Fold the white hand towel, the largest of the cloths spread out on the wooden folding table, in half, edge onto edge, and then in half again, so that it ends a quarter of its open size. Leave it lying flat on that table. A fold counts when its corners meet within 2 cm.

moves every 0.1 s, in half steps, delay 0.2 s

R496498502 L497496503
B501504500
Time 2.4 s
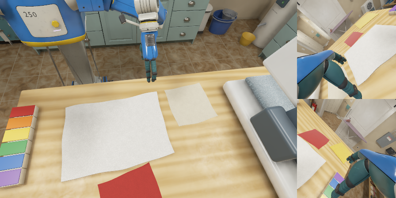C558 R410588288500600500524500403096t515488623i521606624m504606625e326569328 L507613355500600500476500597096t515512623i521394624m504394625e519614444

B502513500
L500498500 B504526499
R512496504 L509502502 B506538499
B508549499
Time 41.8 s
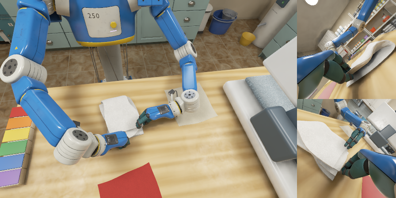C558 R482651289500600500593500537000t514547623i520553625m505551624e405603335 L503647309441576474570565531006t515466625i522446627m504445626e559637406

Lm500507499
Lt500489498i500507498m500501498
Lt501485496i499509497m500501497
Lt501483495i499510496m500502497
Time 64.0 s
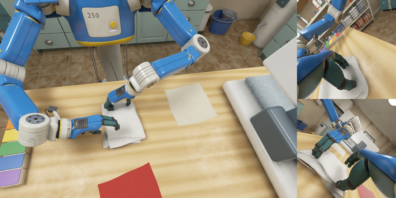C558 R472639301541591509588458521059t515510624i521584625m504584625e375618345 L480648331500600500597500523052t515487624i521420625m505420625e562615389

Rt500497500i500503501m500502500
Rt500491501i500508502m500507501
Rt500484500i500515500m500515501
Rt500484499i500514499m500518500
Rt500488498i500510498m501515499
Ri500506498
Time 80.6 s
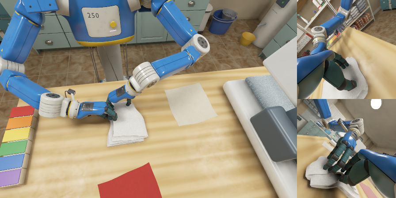C558 R475645316557582498582443498006t513527625i521548625m504548625e361630361 L480648331500600500597500523053t515487624i521420625m505419626e563615389

hold
Ri500497499
R502498500m500495498 Lm500496501
R498498500500498500500
R493498494500496500500t503514497
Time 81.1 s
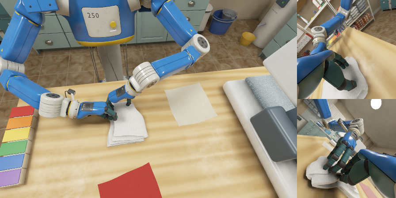C558 R475645316557582498582443498004t512528625i521547624m504548626e361630361 L480648331500600500597500523053t515487624i521420625m504419625e563615389

R488498491500494500500t503514497 Li501500500m500497501
R484498488500494500500 Lm500498501
R484496488500492500500t503514497
R484496488500492500500i499495498 Lm500499501
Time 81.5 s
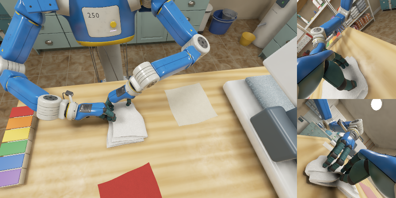C558 R474645315557582500582443500004t513529625i521547625m504548626e362630360 L480648331500600500597500523053t515487624i521420625m504417625e563615389

R486494489500494500500 Lm500500501
R490496492500496500500t503514496 Lm500501500
R491496494 Lm500502500
R495496495500498500500i500494498 Lm501503500
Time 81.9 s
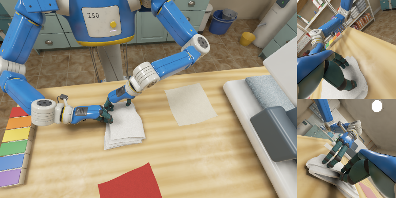C558 R471645313557582503582443504003t513530625i520548625m504548626e362630360 L480648330500600499597500523054t515487624i521420625m504416626e562615389

R497498497 Lm501503500
hold
Lm501503499
hold
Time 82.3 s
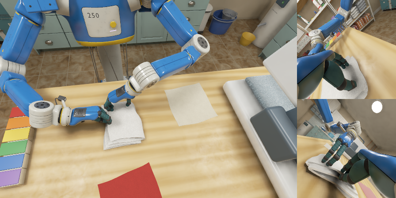C558 R470644312558582504582442505003t515530625i521547625m504547626e363630360 L480648330500600499597500523053t515487624i521420625m504419625e562615389

Lm500503499
L502500502m500503500
L503492503500500502500
L505482503499498504500t500499500
L512466501498498508500
L521452497498498510500
L541444489497498516500t501500500m500499500
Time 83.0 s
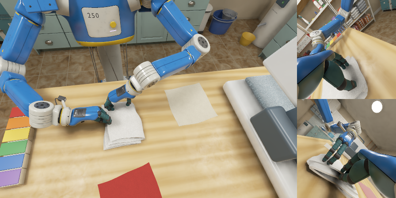C558 R470644312557582504582442505003t515530625i521548625m504547626e363630360 L480647331499600499597502524051t515487624i521420625m504421625e563615389

R500496502 L559444482496496518500m500498500
R500494502e497492493 L574454473493496521500t500501500
R498488500500498500500 L582468465493496521500
R496484499500494500500 L583486459495496521500
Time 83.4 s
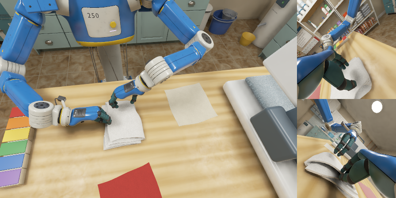C558 R470644312557582504582442505003t515530625i521547625m504548626e362629359 L489636328488599496596513526051t515486624i521420625m504420625e569612395

R497480497498494500500 L582498453496496520500
R497478497498494500500 L577510449496496520500
R494478499500494500500 L571518446494496519500
R494480499500494500500 L558524449494496517500
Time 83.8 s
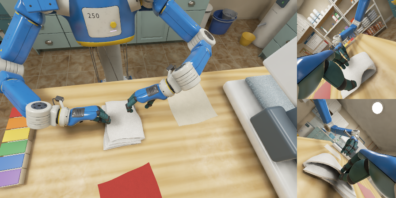C558 R470642311557582505581442507002t515530625i521547625m504547626e362628358 L503633320475596492593526527052t515487624i521420625m504420625e571614399

R494484499500494500500 L544526457495496515500
R496486499500494500500 L530522466495496511500
R498488500 L520516476498498508500
L509508488
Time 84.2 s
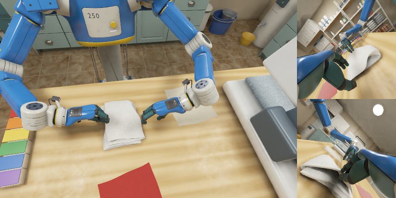C558 R469638310557582508581442511002t516530625i521548625m504547626e363626356 L516638309462592488587540528052t515487624i521420625m504420625e567619398

hold
hold
hold
hold
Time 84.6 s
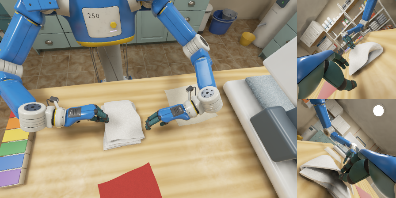C558 R469637310557582508581442512002t516530625i521548625m504547626e364626356 L518640306460591487586542529052t515487624i521420625m504420625e566620396

R496502501492500498500
R494506499484500497500
R490512498475502494500
R488516497469504493500
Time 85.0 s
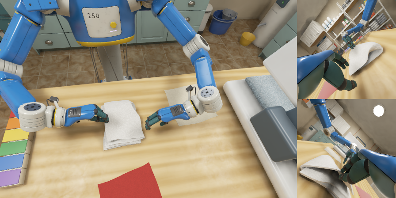C558 R468638310558582506580442514002t516530625i521548625m504547626e363627357 L518640306460591487586542529052t515487624i521420625m504420625e566619396

R488522499469504493500
R488524497471504494500
R491522496480504496500
R493520496494502499500
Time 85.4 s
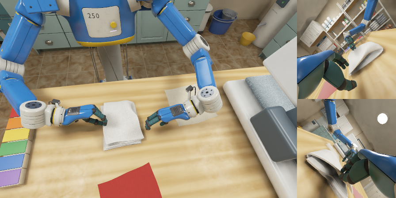C558 R467642308561578489578442524002t516530625i521548625m504547626e361632362 L518640306460591487586542529052t515487624i521420625m504420625e566619396

R495512495510500502500
R497508493523500505500
R499502494531500507500e512480474
R499502494533500507500
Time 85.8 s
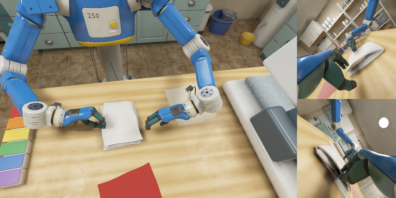C558 R465646307562577485578442525002t516530625i521548625m504547626e361633363 L518640306460591487586542529052t515487624i521420625m504420625e566619396

R499498496527500506500
R500498498521500505500 L500498502
R500496500514500503500
hold
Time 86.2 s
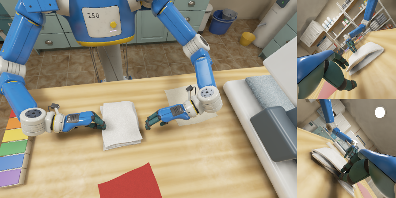C558 R465646306558581503581442512003t516530625i521548625m504547626e364630359 L518640306460591487586542529052t515487624i521420625m504420625e566619396

hold
hold
L500494498502502490500
L499490494504504480500
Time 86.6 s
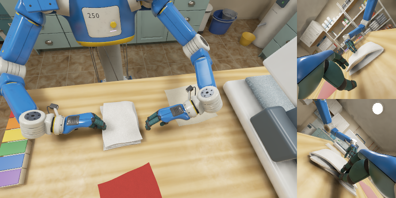C558 R465646306557582507581442509002t516530625i521548625m504547626e364629358 L518640306460591487586542529052t515487624i521420625m504420625e566619396

L497490487506506471500
L493494486507506467500
L488496487510506463500
L486498491510506463500
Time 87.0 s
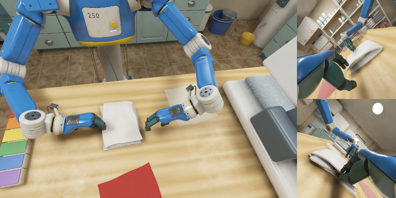C558 R465646306557582507581443509002t516530625i521548625m504547626e364629358 L518640305470595491591531528052t515487624i521420625m504420625e566615393

L485500493507506467500e480460461
R500498502 L485504495506506475500e481468467
L482510496503504484500
L478516497
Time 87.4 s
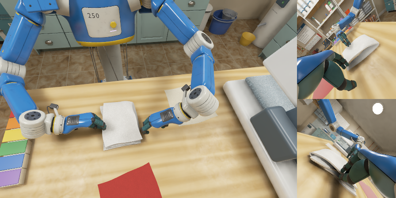C558 R465646306557582507581442509002t516530625i521548625m504547626e364629358 L517640302496600498597505524052t515487624i521420625m504420625e562605383

L478520497
L478520497
L482518498
L486516499
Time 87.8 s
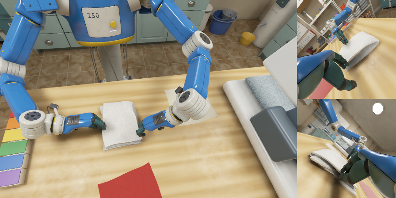C558 R465646306557582507581442509002t516530625i521548625m504547626e364629358 L513644301500600500597500523052t515487624i521420625m504420625e559606381

L490512500
L492508500
L496504501
L498502502i499500500
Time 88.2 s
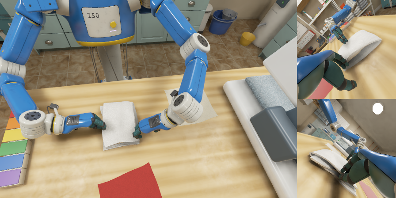C558 R465646306557582507581442509002t516530625i521548625m504547626e364629358 L510647301500600500597500523052t515487624i521420625m504420625e558608381

hold
hold
Li500499500
hold
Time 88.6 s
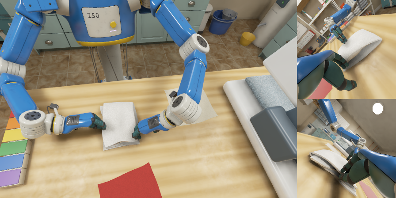C558 R465646306557582507581442509002t516530625i521548625m504547626e364629358 L510648301500600500597500523052t515487624i521420625m504420625e557608381

hold
Rt500512497i499496498m501498498 Li501499500
Rt500506498i500505500m500506499
Rt500499499i500514502m500512500
Rt499496500i500517501m500514500
Ri500515500m500513500
Rt500497500i500507499
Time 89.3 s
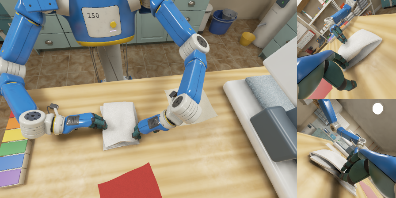C558 R465646306557582507581443509010t516532624i521557626m504556625e364629358 L510648300500600500597500523052t515487624i521420625m504420625e558608381

Li500499500
hold
R496498501
R492498500
R482496496
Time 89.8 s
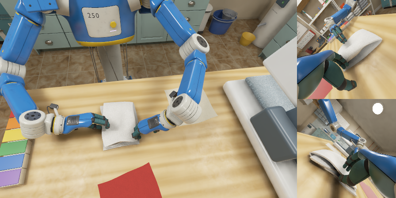C558 R465646306557582507581443509024t515528624i521567625m504566625e364629358 L510648300500600500597500523052t515487624i521420625m504420625e558608381

R475492492
R469488485499500504500
R467482474497498514500
R475476458497496522500
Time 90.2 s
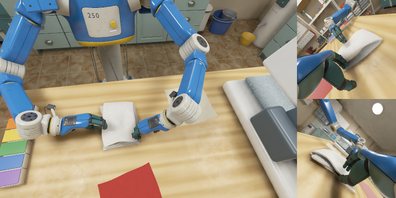C558 R462646305557582507581443509024t515528624i521567625m504566625e363629359 L510648300500600500597500523052t515487624i521420625m504420625e558608381

R485476439495494530500
R499478428495492534500
R511480423495494534500
R518484428495494532500e577432437
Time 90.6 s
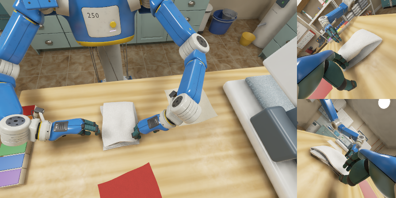C558 R457643297546589506588454513024t515528624i521567625m504566625e365621352 L510648301500600500597500523052t515487624i521420625m504420625e558608381

R520488439496496528500e578436445
R519490451497496524500
R514492464496498518500
R509492479497498512500
